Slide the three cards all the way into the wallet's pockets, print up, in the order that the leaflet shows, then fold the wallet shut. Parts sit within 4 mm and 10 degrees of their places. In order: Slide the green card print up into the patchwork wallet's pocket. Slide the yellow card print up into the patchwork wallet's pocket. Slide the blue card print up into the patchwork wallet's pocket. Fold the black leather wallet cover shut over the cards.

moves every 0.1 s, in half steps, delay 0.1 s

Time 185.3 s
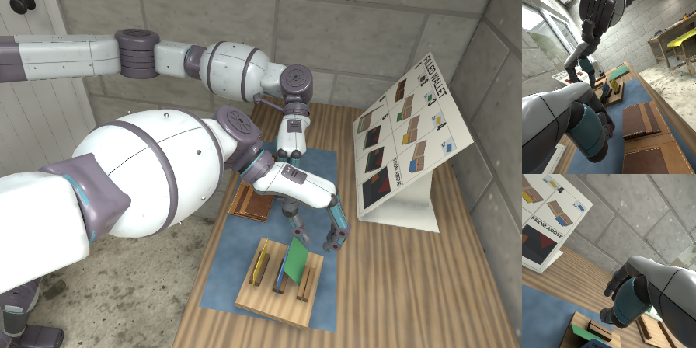C543 R532628349532592476586462467021t521536653i530578654m506577654e431555279 L522646400496594466499534594000t530446600i526440654m508446594e423603477

R489510536488502484500t500504500i500498500 L517496507
R489512533488502484500t500500499i500501500 L515496505
R491512532488502484500t500505499i500497500m500497500 L515496508
R490512530488502484500t500501500i500500501m500500501 L514496507
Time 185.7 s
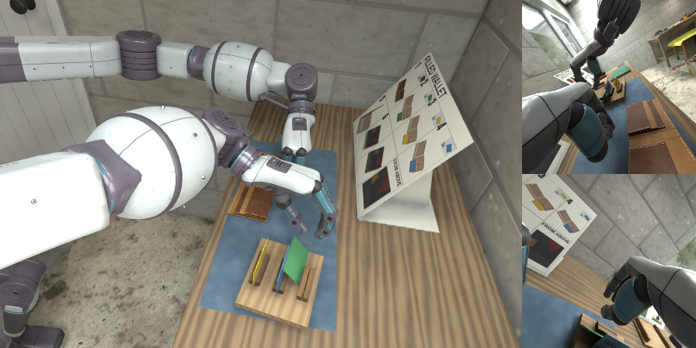C543 R531630356541585468581449470016t522539653i530576654m506576654e434556288 L525646401496594466499534594000t530446600i526440654m508446594e425602474

R488514526487502485500t500503500i500499500m499500500 L512496505
R490514525487502485500t500499501 L514496504
R490520522488502484500 L515496505
R489532521488502484500i500501500 L515498505
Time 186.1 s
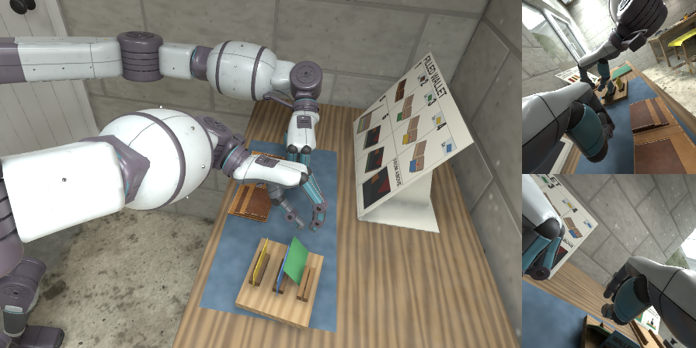C543 R529632361550577460574438474013t522541653i530575654m505575654e436558297 L528645402496594466499534594000t530446600i526440654m508446594e427602471

R488544516488502484500 L514498507
R491546514490504485500 L514498507
R491542511491502489500 L512498505
R492532509493502492500 L508500503
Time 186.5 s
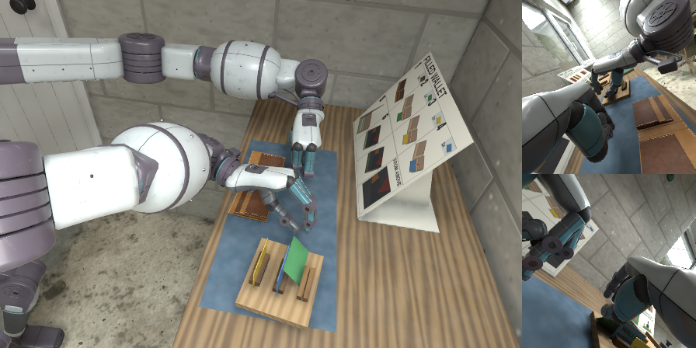C543 R527640364557568454567429478014t522540654i530575654m505575654e438564305 L531644404496594466499534594000t530446600i526440654m508446594e429601467

R494520505495500494500 L504498502
R497510503
hold
hold
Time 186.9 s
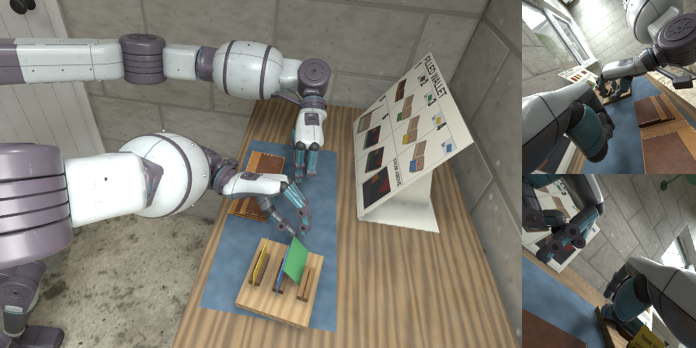C543 R526644365559565452564426480015t522540654i530575654m505575654e438567307 L531644404496594466499534594000t530446600i526440654m508446594e429601466

R500500497
R501502492
R501502486
R498504483
R496504480
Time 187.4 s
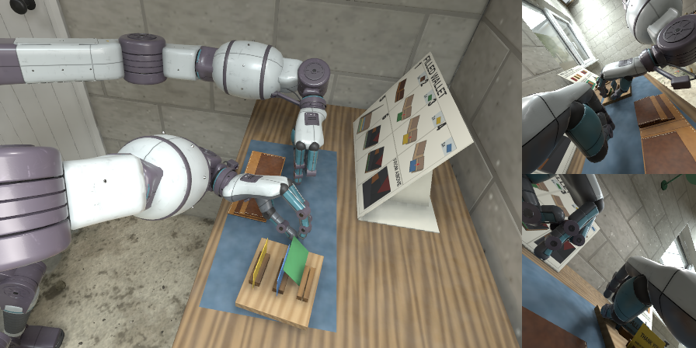C543 R526644363559565452564426480015t522540654i530575654m505575654e438566306 L531644404496594466499534594000t530446600i526440654m508446594e429601466

R497504479
R497502479
R496502480
R494502481
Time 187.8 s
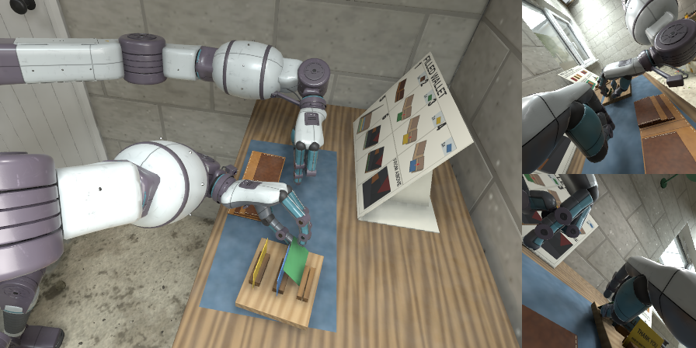C543 R525645359559565452564426480015t522540654i530575654m505575654e438566302 L531644404496594466499534594000t530446600i526440654m508446594e429601466

R496502480
R495500483
R497498487
hold
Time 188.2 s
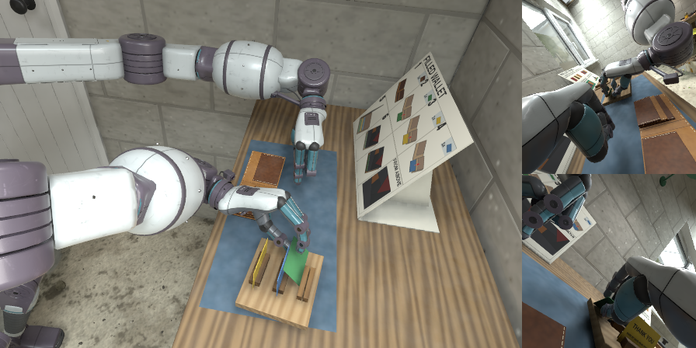C543 R524645355559565452564426480015t522540654i530575654m505575654e437565299 L531644404496594466499534594000t530446600i526440654m508446594e429601466

hold
hold
Rt500505499i500497500m501497500
Rt500507499i500496500m501496500
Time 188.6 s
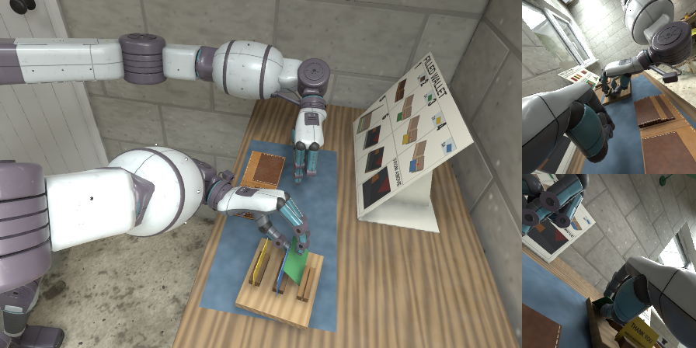C543 R524645355559565452564426480013t522541653i530575654m506575654e437565299 L531644404496594466499534594000t530446600i526440654m508446594e429601466

Rt500506500i500496500m500496500
Ri500495500m500496500
Rt500503500i500495500m500496500
Rt500505500i500495500m500496500
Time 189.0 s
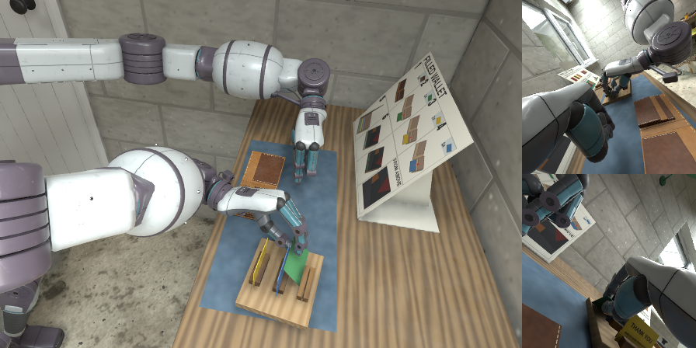C543 R524645355559565452564426480001t522547653i530569655m506569654e437565299 L531644404496594466499534594000t530446600i526440654m508446594e429601466

Ri500495500m500496500
Rt500505498i500497498m500499499
Rt501515494i500491496m500497498
Rt503525489i499485493m500494496
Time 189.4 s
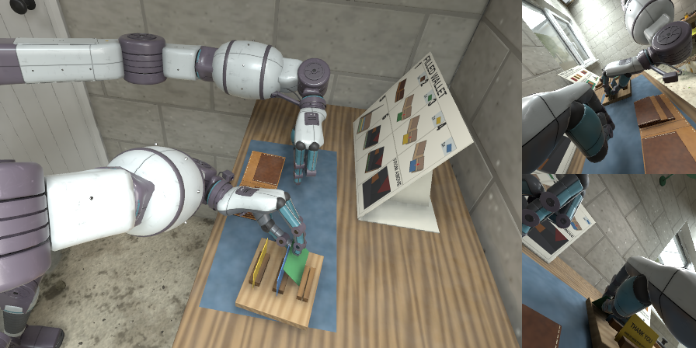C543 R524645355559565452564426480000t522550653i530567654m506568654e437565299 L531644404496594466499534594000t530446600i526440654m508446594e429601466

Rt503526489i499483493m501492496
Ri499482492m501491496
R500496500
R498492501
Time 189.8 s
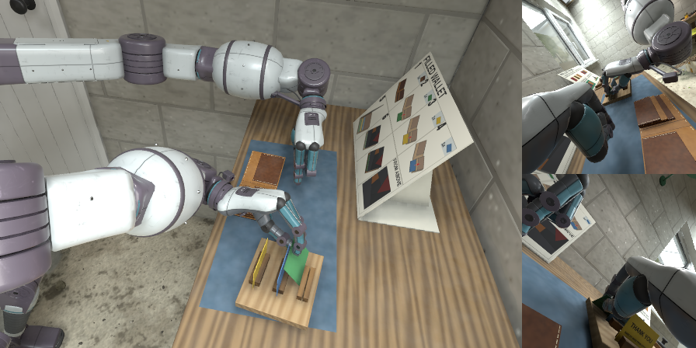C543 R524645355559565452564426480000t522551653i529566654m506567654e437564299 L531644404496594466499534594000t530446600i526440654m508446594e429601466

R500484503
R502480506
R506474510
R508474515
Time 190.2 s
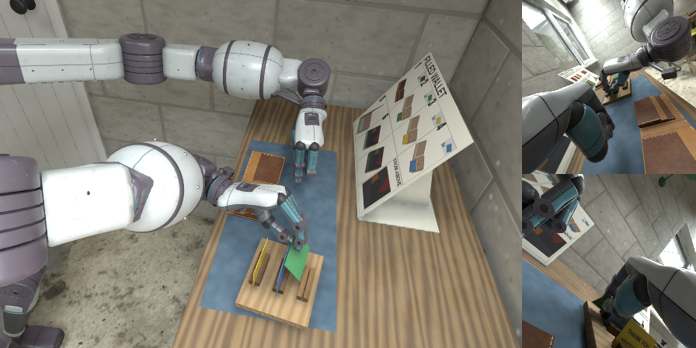C543 R525641356559565452564426480000t522551653i529566654m506567654e437562299 L531644404496594466499534594000t530446600i526440654m508446594e429601466

R510474518
R513476518
R514476519
R512478519
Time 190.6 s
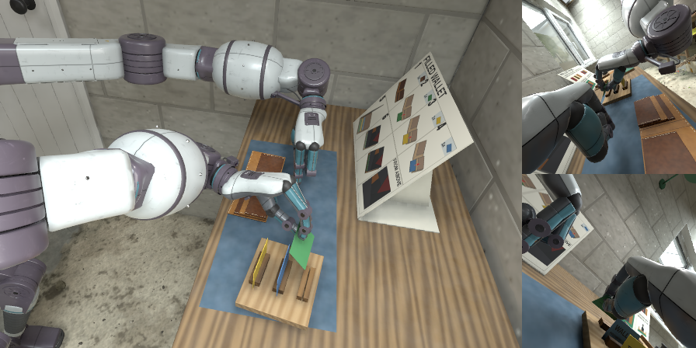C543 R527636360559565452564426480000t522551653i529566654m506567654e437560302 L531644404496594466499534594000t530446600i526440654m508446594e429601466

R510480523
R510480523
R507484523
R506488519
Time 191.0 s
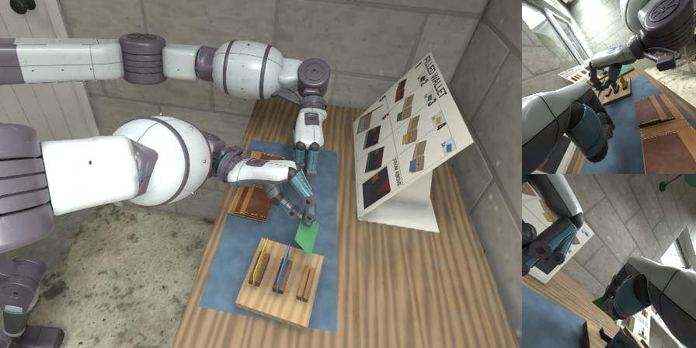C543 R529632364559565452564426480000t522551653i529566654m506567654e437559306 L531644404496594466499534594000t530446600i526440654m508446594e429601466

R505492514
R505494509
hold
R500500503
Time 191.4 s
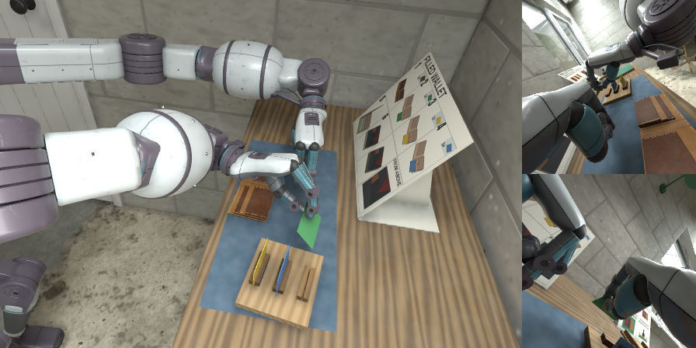C543 R530630366559565452564426480000t522551653i529566654m506567654e437559307 L531644404496594466499534594000t530446600i526440654m508446594e429601466

R498500501
hold
R500498500502502499500
R500496503504504499500
